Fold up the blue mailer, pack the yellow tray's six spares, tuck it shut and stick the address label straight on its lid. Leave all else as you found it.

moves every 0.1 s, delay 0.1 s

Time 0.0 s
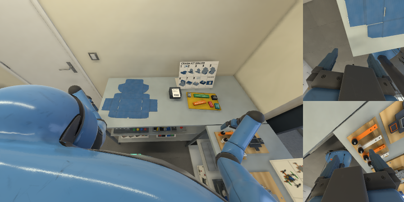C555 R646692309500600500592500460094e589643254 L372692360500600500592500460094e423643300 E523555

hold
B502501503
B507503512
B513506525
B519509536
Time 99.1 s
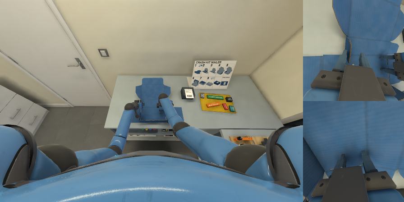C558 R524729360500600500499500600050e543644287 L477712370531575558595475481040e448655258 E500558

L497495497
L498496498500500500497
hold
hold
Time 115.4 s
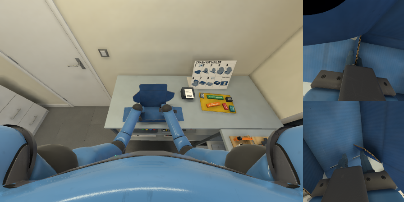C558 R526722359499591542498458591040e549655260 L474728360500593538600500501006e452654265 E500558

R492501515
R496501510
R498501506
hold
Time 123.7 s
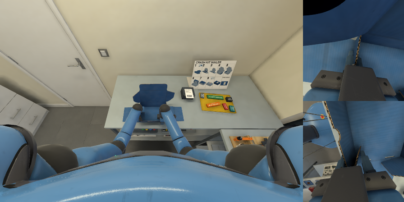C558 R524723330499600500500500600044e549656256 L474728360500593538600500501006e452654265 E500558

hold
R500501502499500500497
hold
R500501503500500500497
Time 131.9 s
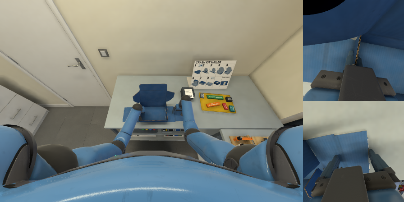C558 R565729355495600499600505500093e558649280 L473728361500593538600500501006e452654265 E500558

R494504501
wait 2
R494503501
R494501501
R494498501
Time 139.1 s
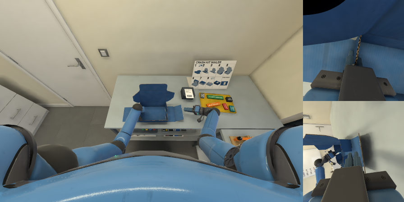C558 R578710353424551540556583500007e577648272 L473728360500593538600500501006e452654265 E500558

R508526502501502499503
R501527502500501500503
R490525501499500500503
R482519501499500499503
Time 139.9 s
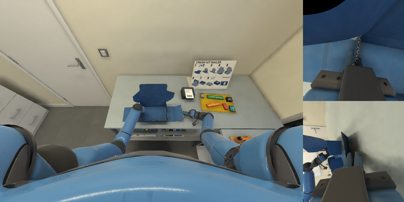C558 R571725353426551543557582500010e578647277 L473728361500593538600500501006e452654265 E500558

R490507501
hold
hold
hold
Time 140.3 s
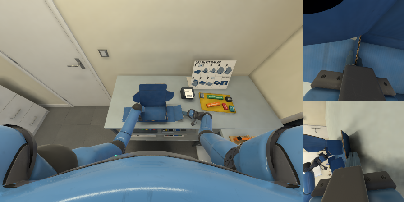C558 R568726352425551542556583499002e576647276 L473728361500593538600500501006e452654265 E500558

hold
hold
hold
hold
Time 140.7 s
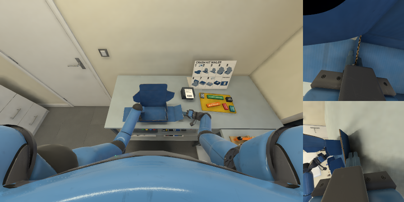C558 R568726353426552543557582500002e576647276 L473728361500593538600500501006e452654265 E500558

hold
R501501502
hold
hold
hold
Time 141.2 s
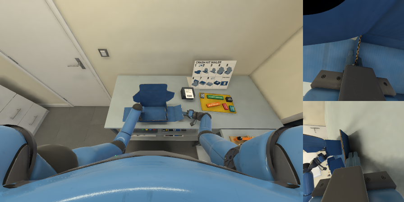C558 R569726353426552543557582499002e576647276 L473728361500593538600500501006e452654265 E500558

R499499502499500501506
R497497502499500502516
R495494502500500503500
R494491502500500505533
R493490502500500505500
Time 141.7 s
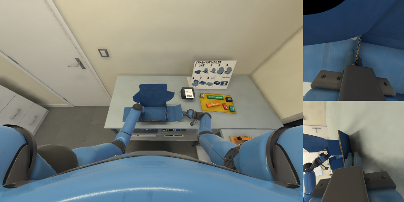C558 R567724353424549543554584499022e575648275 L473728361500593538600500501006e452654265 E500558

R492490502500500504518
R491491502
R490491501499499501508
R489492501
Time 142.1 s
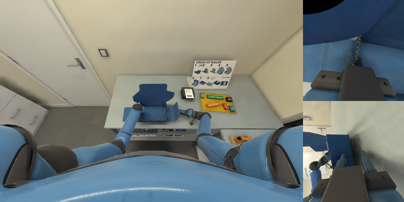C558 R564719353422546543550587499054e572650271 L473728361500593538600500501006e452654265 E500558

R488493501499498500500
R488493502499498500500
R488493502498498501500
R488493502498497501500
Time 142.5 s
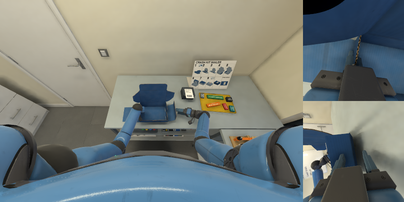C558 R559715352421546540550587499055e569652269 L473728361500593538600500501006e452654265 E500558

R489494502499497500500
R488495502499498500500
R487496502498498500500
R487497502498498500500
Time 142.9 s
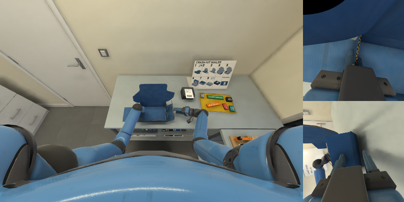C558 R554712352419547536550587499055e566652267 L473728361500593538600500501006e452654265 E500558

R487497502499497500500
R486497502499497500500
R486498501498498499500
R486499501498498499500
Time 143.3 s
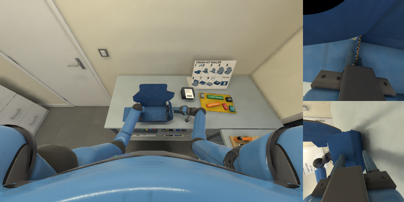C558 R548710352418548532550587499055e564653267 L473728361500593538600500501006e452654265 E500558

R486499502499498498500
R486500502499498497500
R486501502499498496500
R487502502498498495500
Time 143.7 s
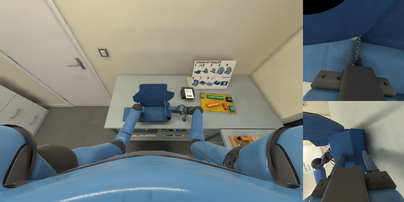C558 R542709352419551529553585499055e562653265 L473728361500593538600500501006e452654265 E500558

R487502502498498494500
R488502502499498494500
R489501502499498494500
R491501502499498495500
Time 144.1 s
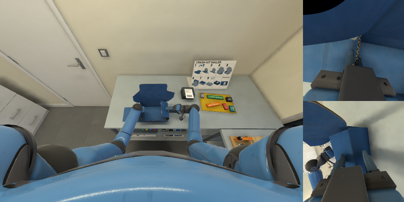C558 R536710352423559525561580499055e560654264 L474728361500593538600500501006e452654265 E500558

R495501502499499497500
R498502502
hold
hold
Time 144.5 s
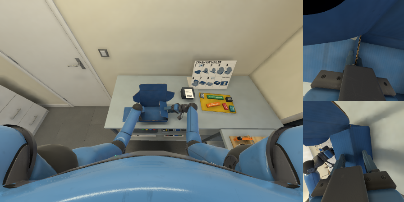C558 R534710352425562524564577499055e559654264 L473728361500593538600500501006e452654265 E500558

hold
R499501503500500498500
R498502503500500495500
R497504503501501492500
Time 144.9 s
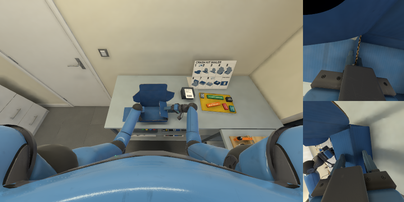C558 R534710352426563524565576499055e559654263 L473728361500593538600500501006e452654265 E500558

R497504503501501489500
R497504502501501487500
R497504503501501487500
R497504503501500487500
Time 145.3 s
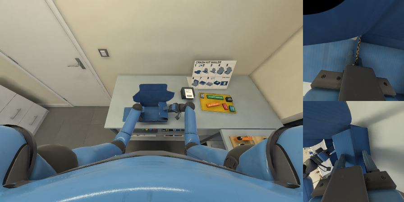C558 R533710353439575526577564500055e556655260 L473728361500593538600500501006e452654265 E500558

R497504503501500487500
R497504503501501487500
R497505503501501487500
R497506502501501486500
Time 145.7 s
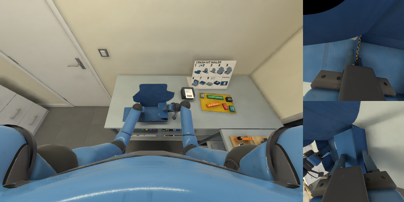C558 R532711353455585528588547500055e554655258 L473728361500593538600500501006e452654265 E500558

R498506502501500486500
R498506503501500487500
R499505504502500487500
R499505503502500487500
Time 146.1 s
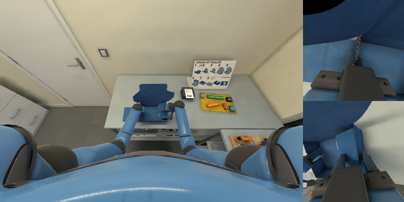C558 R531713353473592530596528500055e553656256 L474728361500593538600500501006e452654265 E500558

R499506503501500487500
R499506503501500486500
R499505503502501487496
R500506503502501491500
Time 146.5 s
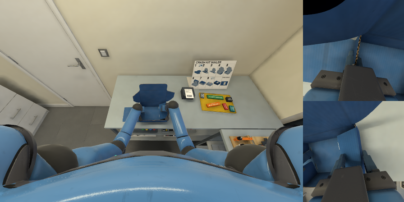C558 R531715353492594532600508501055e551655257 L474728361500593538600500501006e452654265 E500558

R502508503503500494500
R504510504503500497500
R505512504503500499500
R506514504503500499496
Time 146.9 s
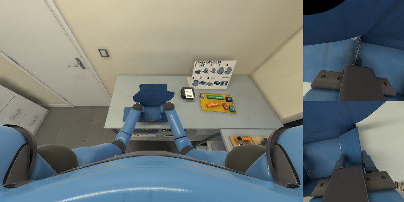C558 R531717354499593537600501501052e551656256 L474728361500593538600500501006e452654266 E500558

R508516504502501499500
R510519504501501499496
R512521504501501498500
R513522504501501496496
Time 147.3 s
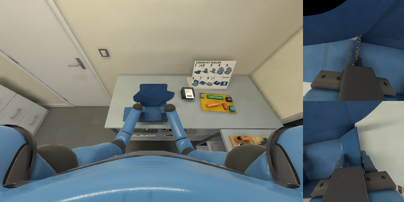C558 R533718355496591541600504501049e552656255 L474728362500593538600500501006e453654267 E500558

R515524504
R515524502499501495496
R515523502
R514522502498502495496
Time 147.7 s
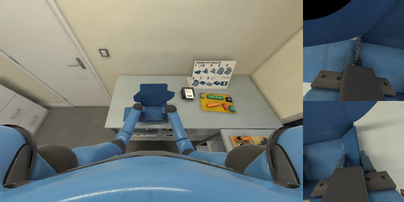C558 R534719356494590543600505502046e553656254 L475728362500593538600500500006e453654267 E500558

hold
R513520502498501494496
hold
R512518502498501494496
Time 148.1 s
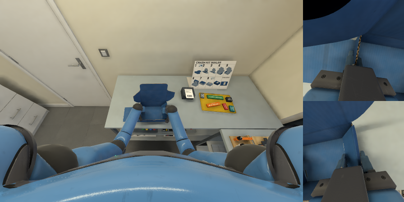C558 R534720356494590542600506502042e553656254 L475728362500592538600500500006e453654267 E500558

hold
R511517502499501494496
hold
R510516501498501495496
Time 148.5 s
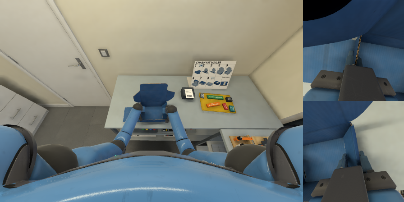C558 R535721356495590543600505501039e553656254 L475728361500593538600500500006e453654266 E500558

hold
R509515501498501495496
hold
R509514501499501496496
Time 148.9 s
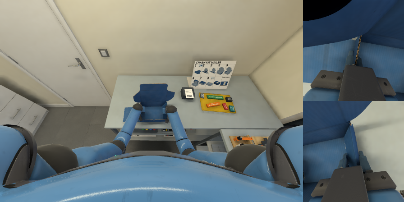C558 R535721356496591542600504501035e552656254 L475728361500592538600500500006e453654266 E500558

hold
R508512501498501497496
R507512501
R507511501499500496496
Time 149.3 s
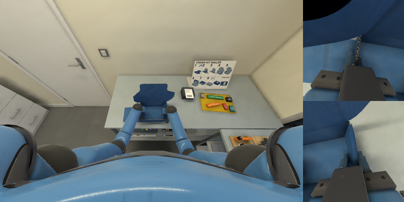C558 R535722355497591542600504500031e552656254 L474728361500592538600500500006e453654266 E500558

hold
R506511501499501497496
R506510501498501498500
R505510501498500498496
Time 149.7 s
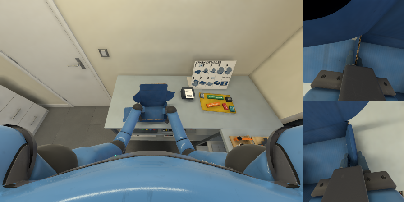C558 R535722355498591542600502501027e552656254 L474728361500592538600500500006e453654265 E500558

hold
R504509501499501498496
hold
R503508501499500498496
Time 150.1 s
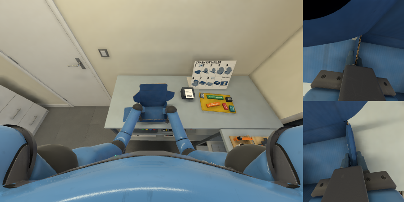C558 R536723355498591542600502500024e552656254 L474728361500592538600500500006e452654265 E500558

hold
R503508501499500498496
hold
R502507501499501499496
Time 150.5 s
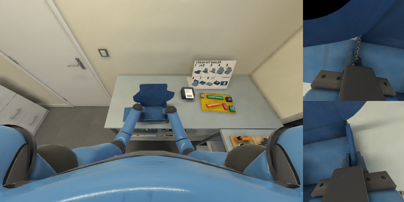C558 R536723355498591542600501501020e552656254 L474728361500592538600500500006e452654265 E500558

hold
R501507501499500499496
hold
R500506501499500499496
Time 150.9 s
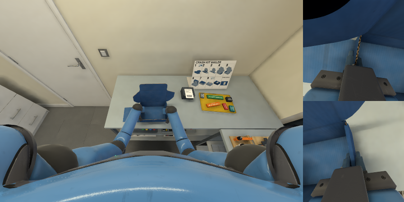C558 R536723355499591542600501501017e552656254 L474728361500592538600500500006e452654265 E500558

hold
R499506501499500500496
hold
hold
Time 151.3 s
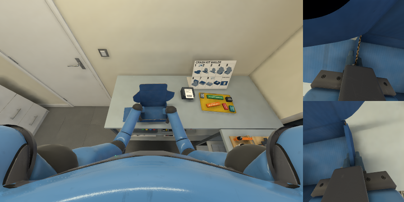C558 R536723355499591542600501501014e551656254 L474728361500592538600500500006e452654265 E500558

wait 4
R499506501499501500496
R499507501499501500509
R499509501499500500500
R499510501
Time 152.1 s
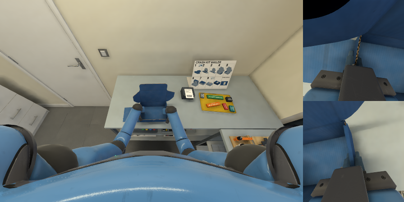C558 R536723355499591542600500500013e551656254 L474728361500592538600500500006e452654265 E500558

R499511501
R500511500
R500510500
R500510500
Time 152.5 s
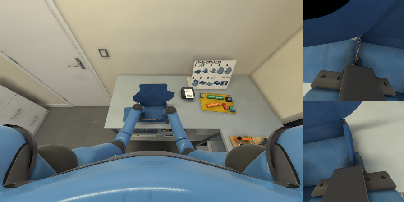C558 R537725355500591542600500501014e551656254 L474728361500592538600500500006e452654265 E500558

R500510501
R501511501
hold
R501511501
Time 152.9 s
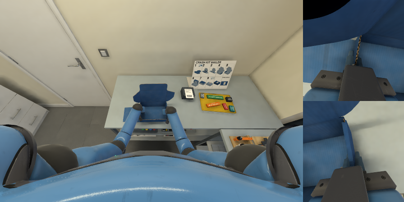C558 R537726355500591542600500501014e552656255 L474728361500592538600500500006e452654266 E500558

hold
hold
R501510501500500500492
hold
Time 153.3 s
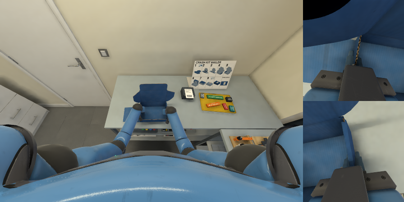C558 R537726355500591541600500501014e552656255 L474728361500592538600500500006e452654266 E500558

hold
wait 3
R501510502500500500509
hold
R502510502500500498500
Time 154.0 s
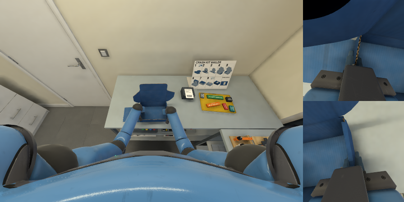C558 R537726355500591541600500501012e552656255 L474728361500592538600500500006e452654266 E500558

R502510502500500497500
hold
R502510502500501497509
hold
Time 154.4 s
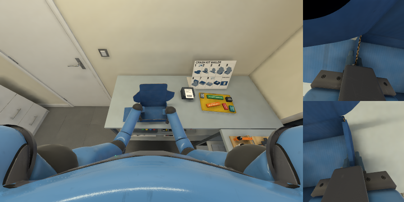C558 R537726355502591541600497501014e551656256 L474728361500592538600500500006e452654266 E500558

hold
R501510502
R501511501500501499509
R501512501
R501513501
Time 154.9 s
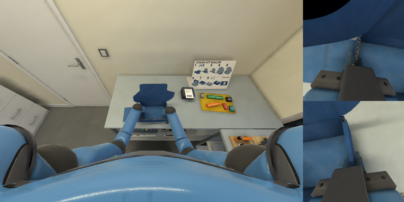C558 R537727355502591541600497501014e551656256 L474728361500592538600500500006e452654266 E500558

hold
R501513501
hold
hold
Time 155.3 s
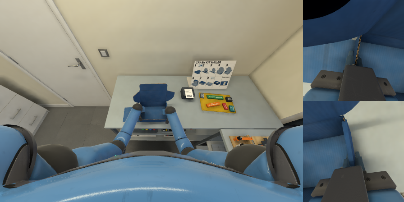C558 R537727355502591541600497501014e551656256 L474728361500592538600500500006e452654266 E500558

hold
hold
R501513501
hold
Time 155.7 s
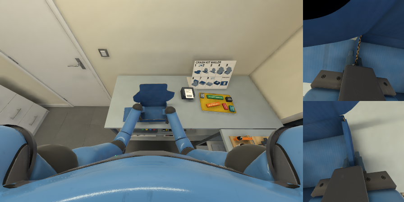C558 R537727355502591541600497501014e551656256 L474728361500592538600500500006e452654266 E500558

R502514501
R502515501
hold
R502515501
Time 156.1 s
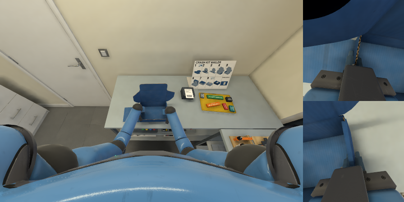C558 R537727355502591541600497501014e551656256 L474728361500592538600500500006e452654266 E500558

hold
hold
R502515501501500499515
R502515501501500499514
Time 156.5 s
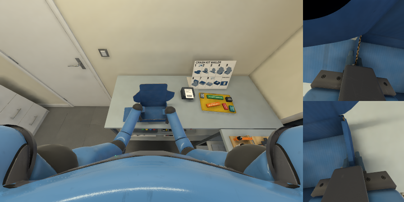C558 R537727355502591540600497501014e551656256 L474728361500592538600500500006e452654266 E500558

hold
hold
R501513501
R501512501
